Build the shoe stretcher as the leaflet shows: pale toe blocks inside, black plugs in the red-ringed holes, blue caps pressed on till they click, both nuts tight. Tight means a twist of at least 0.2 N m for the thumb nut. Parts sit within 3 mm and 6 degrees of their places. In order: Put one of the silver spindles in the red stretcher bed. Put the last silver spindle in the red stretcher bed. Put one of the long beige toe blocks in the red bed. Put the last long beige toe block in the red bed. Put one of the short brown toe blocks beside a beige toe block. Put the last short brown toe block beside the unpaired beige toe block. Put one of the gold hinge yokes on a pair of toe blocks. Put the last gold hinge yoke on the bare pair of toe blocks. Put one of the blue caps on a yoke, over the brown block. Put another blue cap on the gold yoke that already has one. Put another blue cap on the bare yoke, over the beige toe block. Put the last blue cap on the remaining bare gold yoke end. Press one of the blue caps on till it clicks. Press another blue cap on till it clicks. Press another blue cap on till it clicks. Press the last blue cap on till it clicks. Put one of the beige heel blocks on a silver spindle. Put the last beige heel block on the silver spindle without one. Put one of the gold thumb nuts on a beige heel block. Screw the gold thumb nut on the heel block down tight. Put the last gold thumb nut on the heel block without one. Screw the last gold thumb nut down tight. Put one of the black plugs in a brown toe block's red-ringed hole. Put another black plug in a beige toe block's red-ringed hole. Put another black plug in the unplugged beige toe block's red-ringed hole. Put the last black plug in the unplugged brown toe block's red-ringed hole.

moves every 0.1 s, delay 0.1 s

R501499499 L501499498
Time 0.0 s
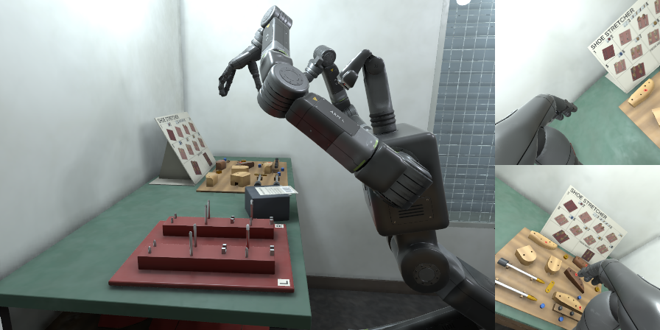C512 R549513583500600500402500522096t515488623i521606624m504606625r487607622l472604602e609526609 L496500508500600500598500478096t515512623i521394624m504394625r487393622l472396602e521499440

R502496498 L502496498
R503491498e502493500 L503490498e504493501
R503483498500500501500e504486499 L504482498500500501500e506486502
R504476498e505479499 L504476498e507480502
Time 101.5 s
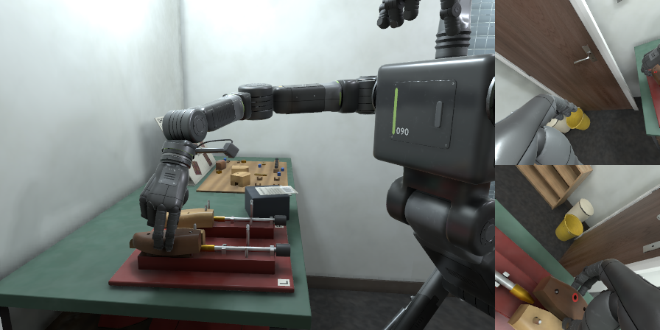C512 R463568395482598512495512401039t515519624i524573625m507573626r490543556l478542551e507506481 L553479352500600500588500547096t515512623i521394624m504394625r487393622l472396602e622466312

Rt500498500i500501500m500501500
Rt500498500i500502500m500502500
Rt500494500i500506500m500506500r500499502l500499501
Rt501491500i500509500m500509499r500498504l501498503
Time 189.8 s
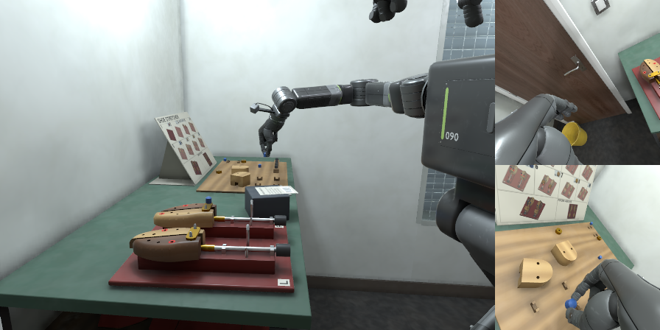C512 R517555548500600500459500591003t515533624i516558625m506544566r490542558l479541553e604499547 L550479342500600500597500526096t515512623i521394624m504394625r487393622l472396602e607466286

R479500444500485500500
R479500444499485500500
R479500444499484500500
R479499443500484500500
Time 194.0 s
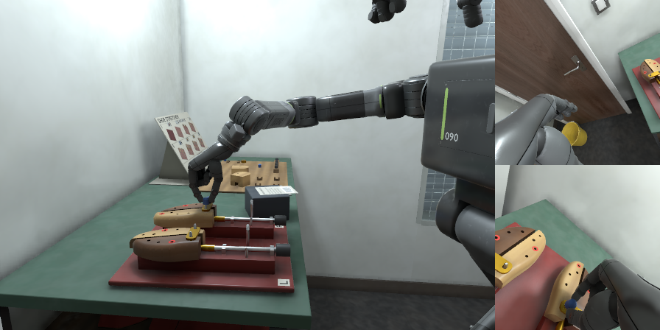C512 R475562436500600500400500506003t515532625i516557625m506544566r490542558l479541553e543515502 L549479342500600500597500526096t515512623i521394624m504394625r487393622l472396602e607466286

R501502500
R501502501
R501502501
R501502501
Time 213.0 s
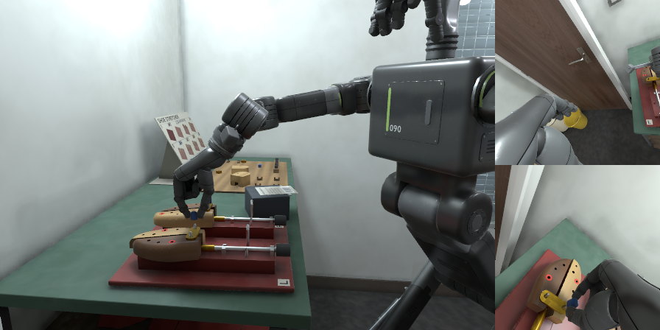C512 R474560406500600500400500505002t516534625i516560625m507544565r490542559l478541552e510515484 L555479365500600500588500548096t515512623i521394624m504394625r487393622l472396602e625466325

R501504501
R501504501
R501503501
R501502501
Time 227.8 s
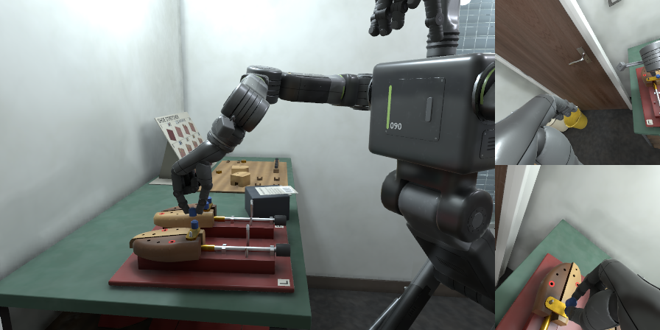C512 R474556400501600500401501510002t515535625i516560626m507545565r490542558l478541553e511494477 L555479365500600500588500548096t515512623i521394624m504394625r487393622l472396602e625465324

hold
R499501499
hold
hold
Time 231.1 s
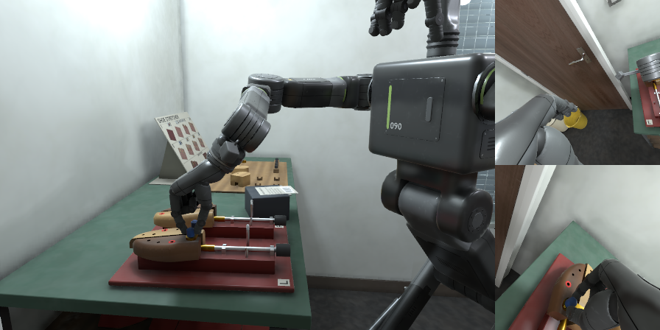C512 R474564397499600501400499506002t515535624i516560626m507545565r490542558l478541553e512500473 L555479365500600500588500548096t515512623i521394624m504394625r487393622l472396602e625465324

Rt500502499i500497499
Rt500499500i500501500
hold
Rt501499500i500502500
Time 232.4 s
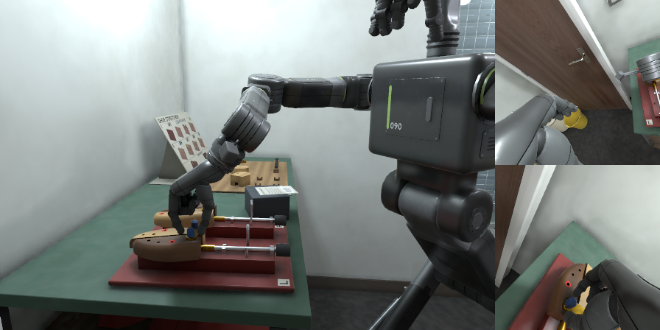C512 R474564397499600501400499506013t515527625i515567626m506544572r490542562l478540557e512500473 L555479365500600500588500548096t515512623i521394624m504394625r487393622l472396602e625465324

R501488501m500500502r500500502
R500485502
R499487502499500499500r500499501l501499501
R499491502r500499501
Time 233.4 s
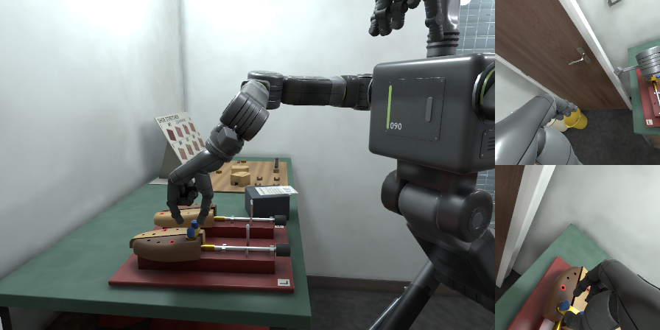C512 R473559397500600500400500506013t515527625i515567626m506544574r490540566l479539559e512498474 L555479365500600500588500548096t515512623i521394624m504394625r487393622l472396602e625465324

Rt545531486i503549492m498522543r499507531l500498511
R500499501t547549470i507561480m496573547r495546554l493518538
Rt524557458i510553472m498603515r493590538l483558540
Rt497550460i509530478m500583489r494594504l480580515
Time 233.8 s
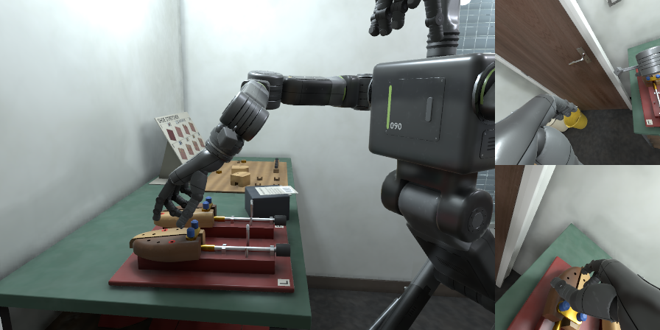C512 R473559397500600500400500506026t566564606i519622615m503587626r489562613l478544587e512498474 L555479365500600500588500548096t515512623i521394624m504394625r487393622l472396602e625465324

R501499501t488530476m502539480r496557483
Rt491511492i501498502m501512489l496523490
Rt497495505i494478518m500487509r500500499l500504496
Rt495481512i491446529m499436518r502460516l502482510
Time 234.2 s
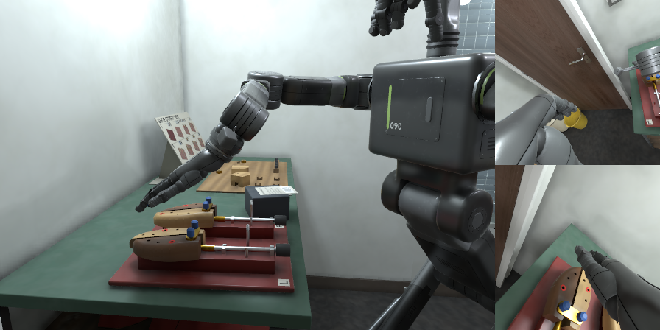C512 R473559397500600500400500506027t559602575i526640601m504649606r483639604l459615593e512498474 L555479365500600500588500548096t515512623i521394624m504394625r487393622l472396602e625465324

Rt486467513i492421522m501401490r505415501l510446507
Rt474457504i497432509m502416456r506411465l516427480
Rt470459495i500460498m503459452r505446449l514444459
Rt479473495i500487498r502484462l510478461
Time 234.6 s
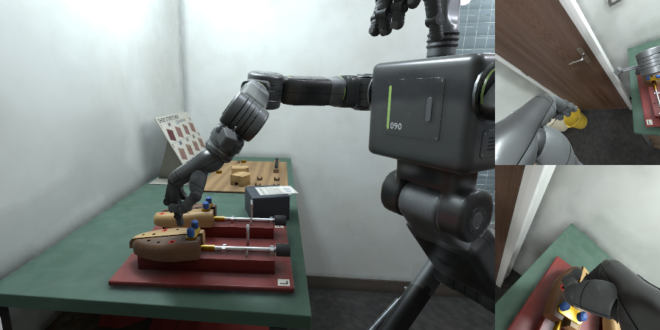C512 R473559397500600500400500506000t539565587i517559628m506547589r489546592l471547589e512498474 L555479365500600500588500548096t515512623i521394624m504394625r487393622l472396602e625465324

Rt488487496i500495499m500499493r501498486
Rt495495497i500495499r500499495
R500500501
R500502501l500500499
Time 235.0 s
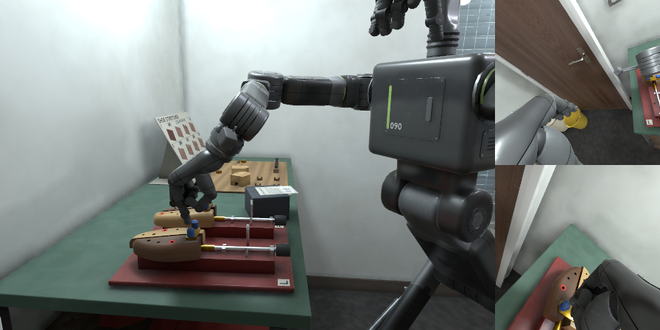C512 R473559397500600500400500506000t522545581i517550625m506544575r490540567l478539560e512498474 L555479365500600500588500548096t515512623i521394624m504394625r487393622l472396602e625465324

R500504500
R501504501
R501504501
R500504502
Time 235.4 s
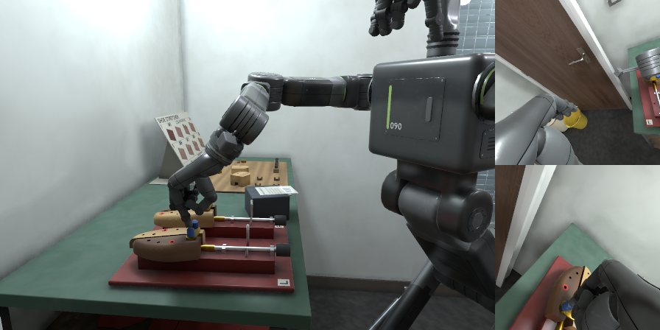C512 R473561397500600500400500506000t521544580i517548625m506544575r490540567l478539560e512499473 L555479365500600500588500548096t515512623i521394624m504394625r487393622l472396602e625465324

R500505501
R501506501
R502507501
R502509501
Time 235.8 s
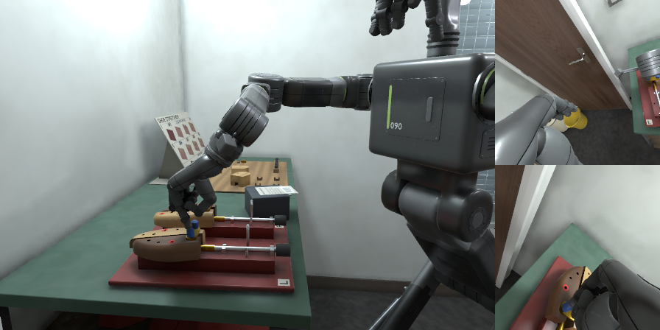C512 R473562397499600500400499506000t521544580i517548625m506544575r490540567l478539560e512500473 L556479365500600500588500548096t515512623i521394624m504394625r487393622l472396602e625465324

R502510501
R502512501
R502499501
hold
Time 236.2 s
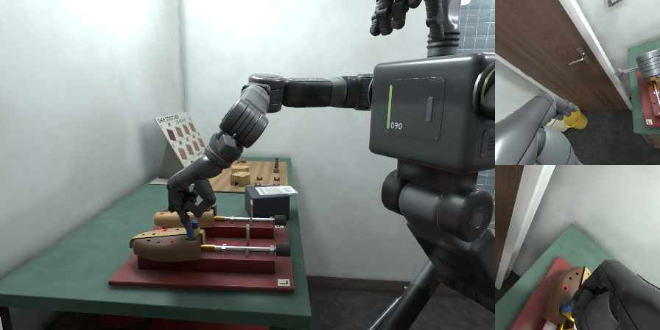C512 R472562397499600499400499506000t521544580i517547624m506544575r490540567l478539560e512500473 L556479365500600500588500548096t515512623i521394624m504394625r487393622l472396602e625465324

hold
R500501501500500500500
hold
R501500501
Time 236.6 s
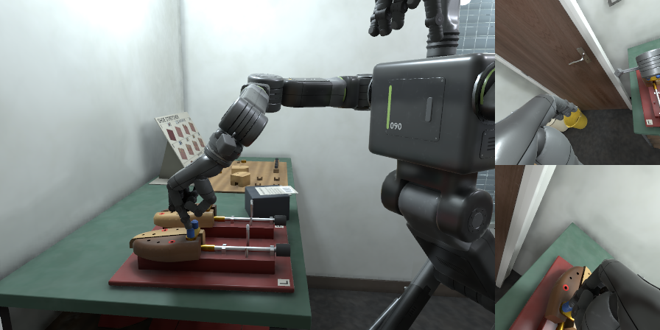C512 R473562397500600500400500506000t521544580i517547624m506544575r490540567l478539560e512500473 L555479365500600500588500548096t515512623i521394624m504394625r487393622l472396602e625465324

R502496503
R502489505
R502486513
R502489524
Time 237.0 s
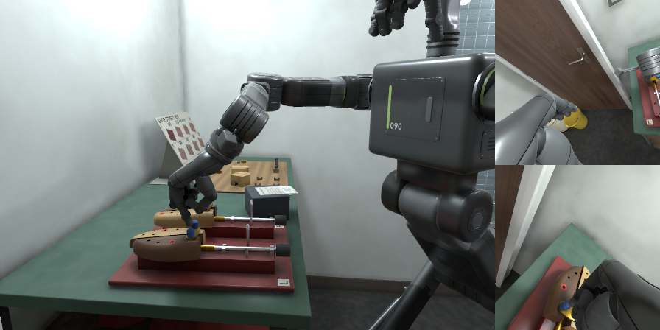C512 R473559398500600500400500506000t521544580i517548625m506544575r490540567l478539559e512499474 L555479365500600500588500548096t515512623i521394624m504394625r487393622l472396602e625465324

R502498528
R502506520
R502508510
R501505503
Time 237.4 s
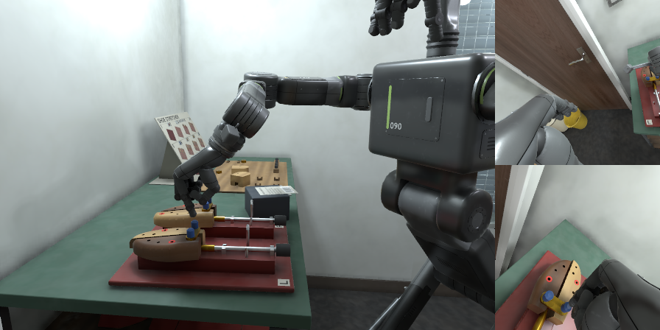C512 R474560406500600500400500506000t521544580i517548625m506544575r490540567l478539559e509498483 L555479365500600500588500548096t515512623i521394624m504394625r487393622l472396602e625465324

hold
hold
hold
hold
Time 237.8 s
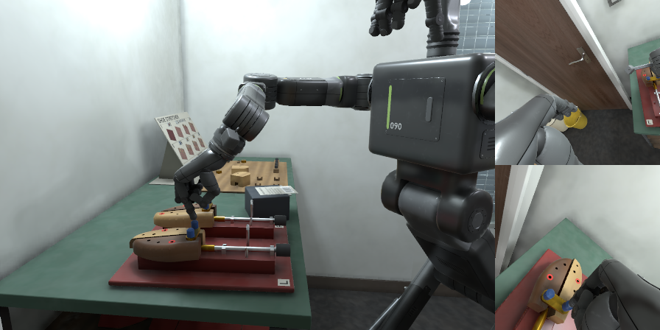C512 R474561406500600500400500506000t521544580i517548625m506544575r490540567l478539559e509499483 L555479365500600501588500548096t515512623i521394624m504394625r487393622l472396602e625465324

hold
R500499502
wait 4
R501501502
R501502502
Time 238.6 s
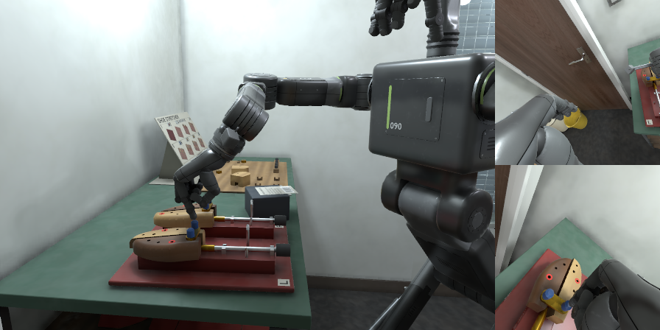C512 R474560407500600500400500506000t521544580i517548625m506544575r490540567l478539559e509499483 L555479365500600500588500548096t515512623i521394624m504394625r487393622l472396602e625465324

R501504502
R500504501
R501505501500500499500e500501497
R501507501e500501498
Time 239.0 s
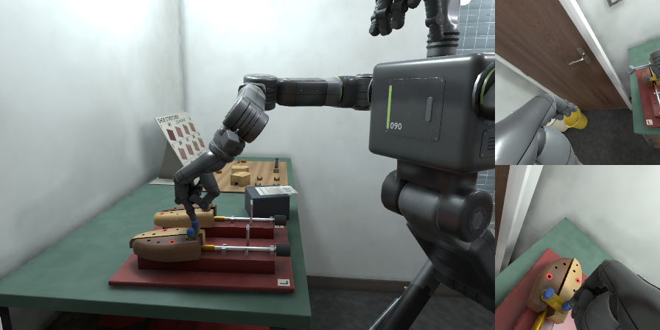C512 R473561407499600500400499506000t521544580i517548625m506544575r490540567l478539559e509499483 L556479365500600500588500548096t515512623i521394624m504394625r487393622l472396602e625465324

R502508501e500503498
R502509501i500499500e501503500
R503511501
R503512501
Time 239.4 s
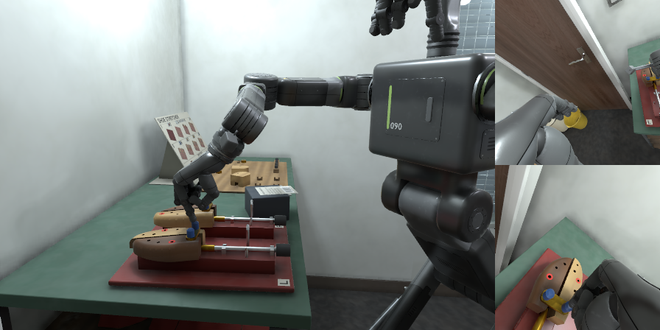C512 R473562407499600500400499506000t521544580i517547624m506544575r490540567l478539559e509499483 L556479365500600500588500548096t515512623i521394624m504394625r487393622l472396602e625465324

R500499501500500500500 L500499501
hold
Ri500502501
hold
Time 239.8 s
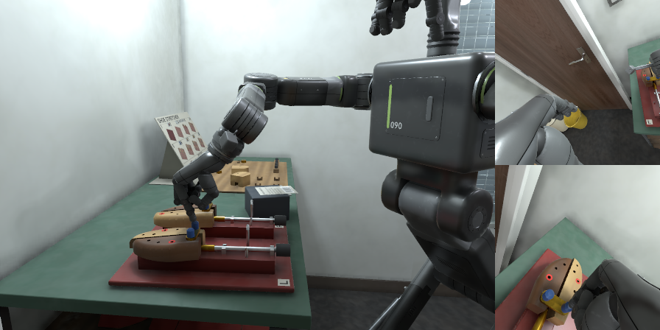C512 R473562407499600500400499506000t521544580i518546624m506544575r490540567l478539559e509499483 L556479365500600500588500548096t515512623i521394624m504394625r487393622l472396602e625465324

Ri499504501
hold
Ri499502501
R501494507
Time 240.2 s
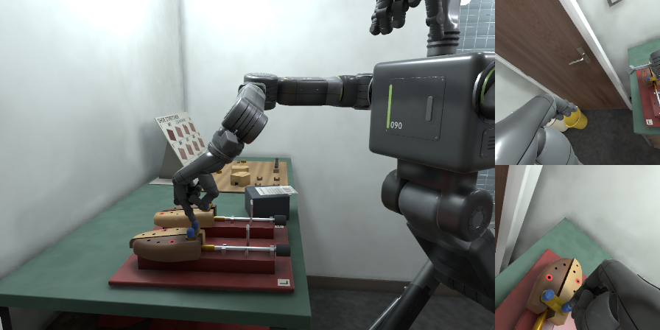C512 R473562407499600500400499506000t521544580i517547624m506544575r490540567l478539559e509499483 L556479365500600500588500548096t515512623i521394624m504394625r487393622l472396602e625465324

R501485516 L500499502
R502484533i500502501
R503490547i500499500e495491545
R504497556e497494552
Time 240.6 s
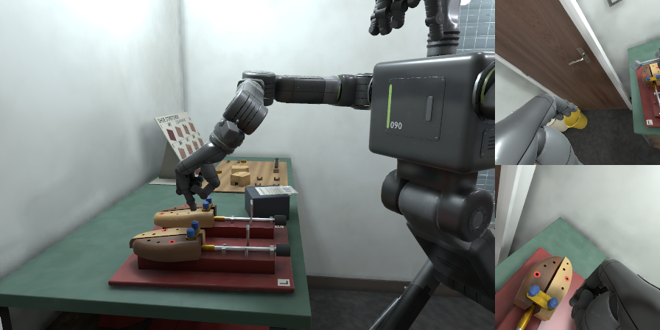C512 R473558415499600500400499506000t521544580i517550625m506544575r490540567l478539559e508497489 L555479365500600501588500548096t515512623i521394624m504394625r487393622l472396602e625465324

R504500555e501494553
R504504544e503499542
R503509530
R502510514
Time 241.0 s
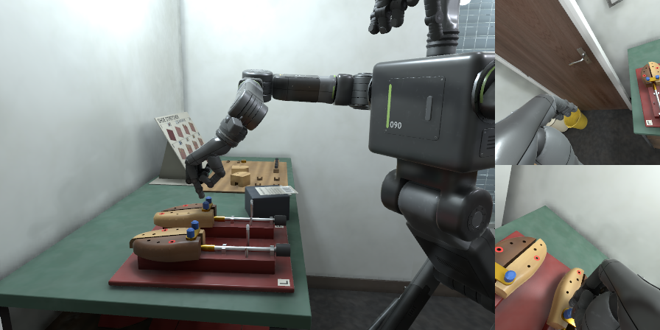C512 R474558434499600499400499506000t521544580i517548625m506544575r490540567l478539559e508495509 L555478365500600500588500548096t515512623i521394624m504394625r487393622l472396602e625465324

R501505505
hold
hold
hold
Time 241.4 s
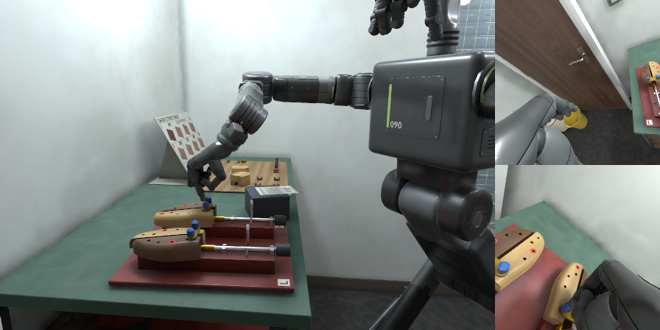C512 R475561436499600500400499506000t521544580i517548625m506544575r490540567l478539559e508496513 L555479365500600500588500548096t515512623i521394624m504394625r487393622l472396602e625465324

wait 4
R501499500
R503500500
R504501501500500499500
R503502501
R502503501
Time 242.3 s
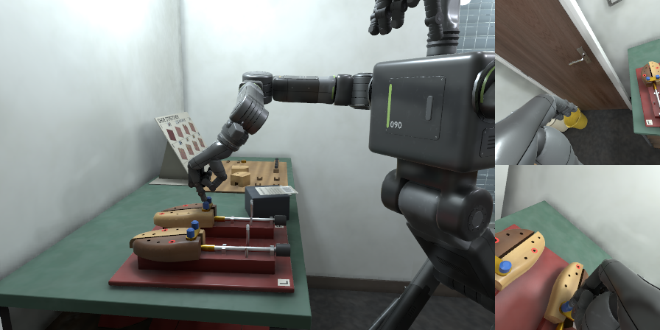C512 R475561436500600500400500506000t521544580i517548625m506544575r490540567l478539559e508496512 L555479365500600500588500548096t515512623i521394624m504394625r487393622l472396602e625465324

R501505501
R501506501
R502508501
R502509501
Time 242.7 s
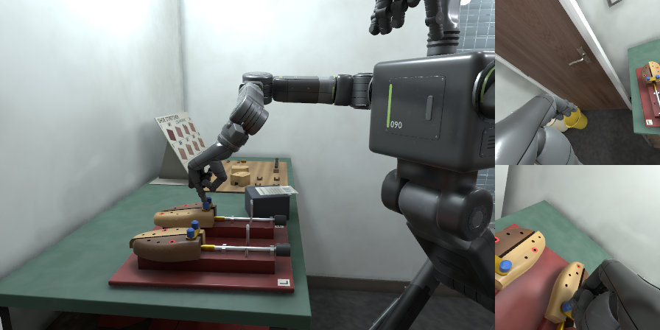C512 R475561436500600499400500506000t521544580i517548625m506544575r490540567l478539559e508497512 L556479365500600500588500548096t515512623i521394624m504394625r487393622l472396602e625465324

R503510501
R503512501
R500499500500500500500
hold
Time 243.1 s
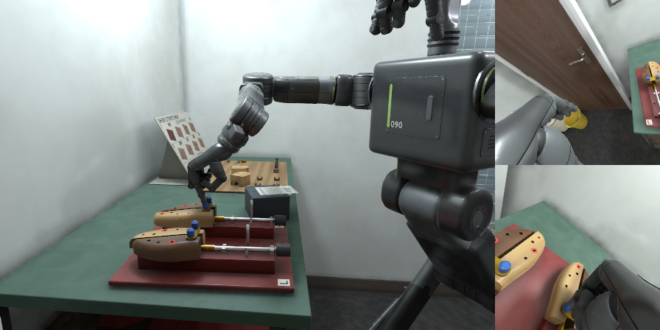C512 R475562436499600499400499507000t521544580i517548624m506544575r490540567l478539559e508497512 L556479365500600500588500548096t515512623i521394624m504394625r487393622l472396602e625465324

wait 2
R501500501
hold
R501498502
R501491504
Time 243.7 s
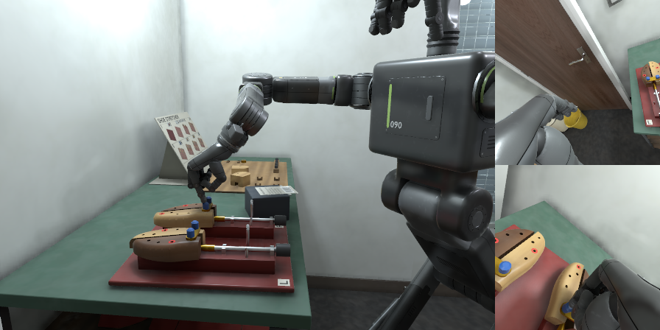C512 R475562436499600499400499506000t521544580i517547624m506544575r490540567l478539559e508497512 L556479365500600500588500548096t515512623i521394624m504394625r487393622l472396602e625465324

R501485509i500501500
R501487520
R502495528
R502505523
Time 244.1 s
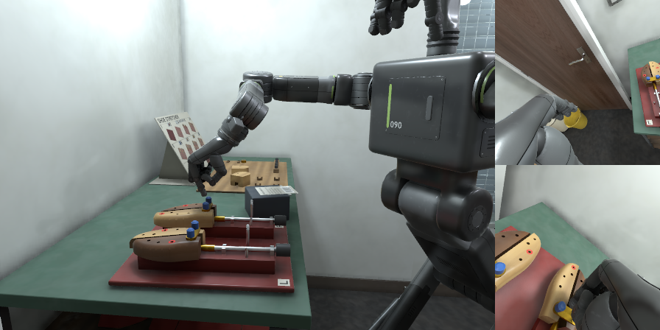C512 R475558439499600499400499506000t521544580i517548624m506544575r490540567l478539559e509495516 L555479365500600500588500548096t515512623i521394624m504394625r487393622l472396602e625465324

R502508513
R501507505
hold
hold
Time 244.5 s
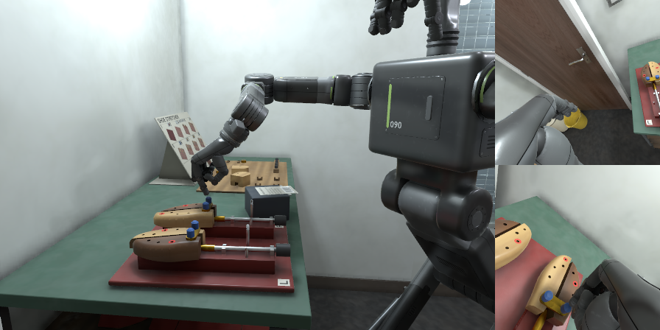C512 R475560446499600499400499506000t521544580i517548624m506544575r490540567l478539559e510497522 L555479365500600500588500548096t515512623i521394624m504394625r487393622l472396602e625465324

hold
hold
R502499501e500496499
R504499501501500499500
R504501501
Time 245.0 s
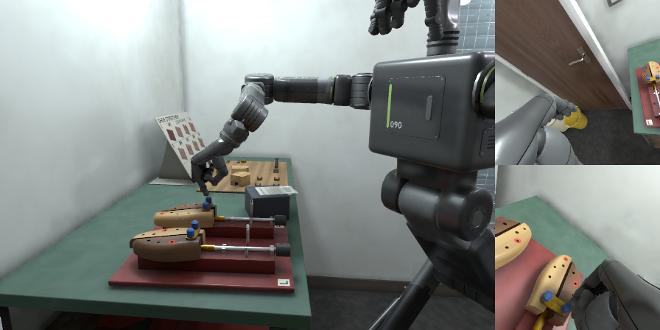C512 R475561446499600499400499507000t521544580i517548624m506544575r490540567l478539559e510496522 L555479365500600500588500548096t515512623i521394624m504394625r487393622l472396602e625465324

R503503501
R501505501
R501505501i499503501
R501507501
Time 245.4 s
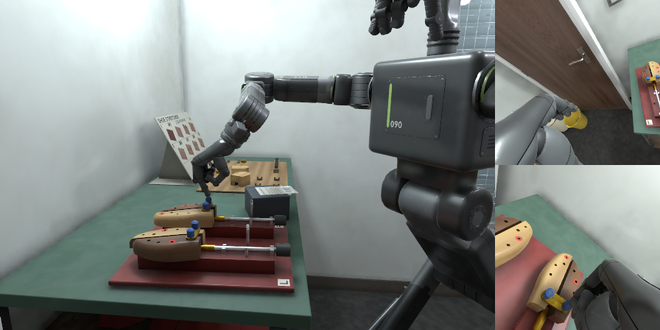C512 R476561446500600500400500507000t521544580i517548624m506544575r490540567l478539559e510496521 L555479365500600500588500548096t515512623i521394624m504394625r487393622l472396602e625465324

R502509501
R502510501
R502510501
R500500501500500500500
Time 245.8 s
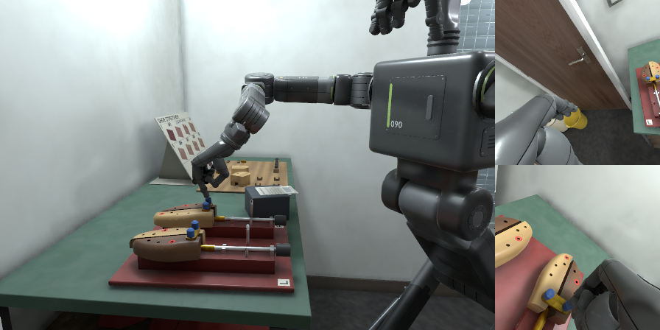C512 R476562445499600500400499507000t521544580i517550625m506544575r490540567l478539559e510497521 L556479365500600500588500548096t515512623i521394624m504394625r487393622l472396602e625465324

R501499501500500499500i500501500
hold
hold
Ri500502501
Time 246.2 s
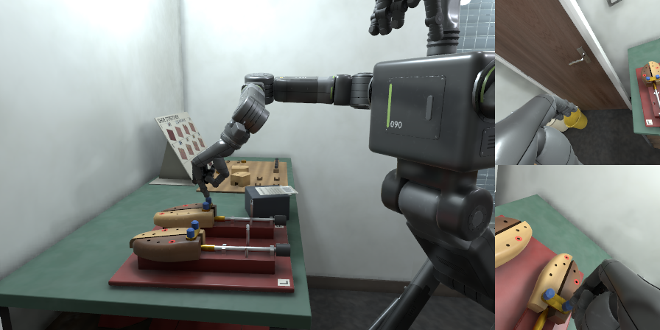C512 R476562446499600500400499507000t521544580i517549625m506544575r490540567l478539559e510497522 L555479365500600500588500548096t515512623i521394624m504394625r487393622l472396602e625465324

Ri501496499
Ri501495498
R502492501500499499500i501495498
R502482500i500498499
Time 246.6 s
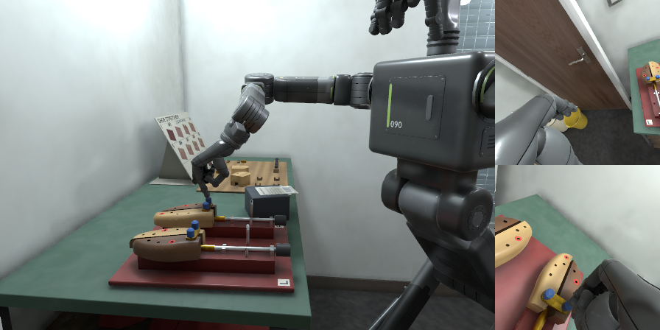C512 R476561446499600500400499507000t521544580i518548624m506544575r490540567l478539559e510497522 L555479365500600500588500548096t515512623i521394624m504394625r487393622l472396602e625465324

R502474500i500496499
R501476501i499501501
R501484501i500502501
hold
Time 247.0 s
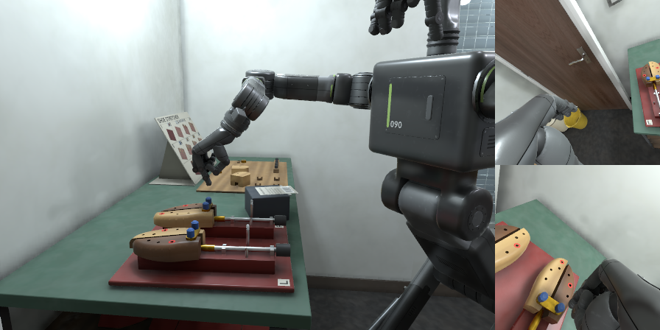C512 R476553446500600499400500506000t521544580i518546624m506544575r490540567l478539559e511494523 L555479365500600500588500548096t515512623i521394624m504394625r487393622l472396602e625465324

hold
hold
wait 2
Rt499501505i499508502m500500502
Rt498496524i499521505m500502518
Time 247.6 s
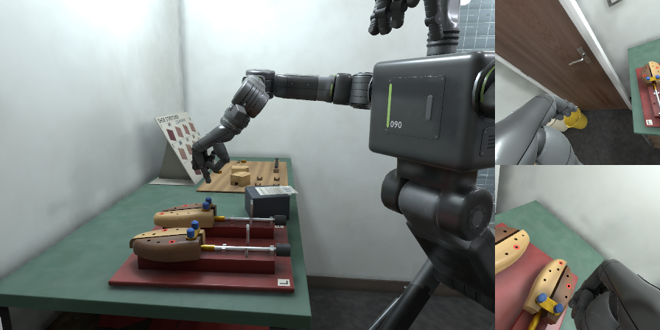C512 R476552446500600500400500506000t521544580i518546624m506544575r490540567l478539559e511493523 L555479365500600500588500548096t515512623i521394624m504394625r487393622l472396602e625465324

Rt496474541i500543504m499519539
Rt495450537i503550500m500551546l501500500
Rt496449519i505539496m500554532
Rt498468503i506521495m502539512
